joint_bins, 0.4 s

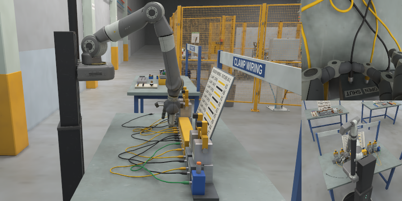R joints 27 57 8 112 19 22 -134, 487 -84 890, -1 27 -96, 13 95 27, 0, tips 0 -12 158, 30 95 176, 0 8 160, -30 97 175. Torso joints 972. Base. Camera 60 -1640 1409, 19 96 -22, 98 -19 0

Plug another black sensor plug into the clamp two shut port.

134 125 135 135 132 115 127 0 128 128 128 128 128 128 128 128 128 128 128 128 128 128 128 128
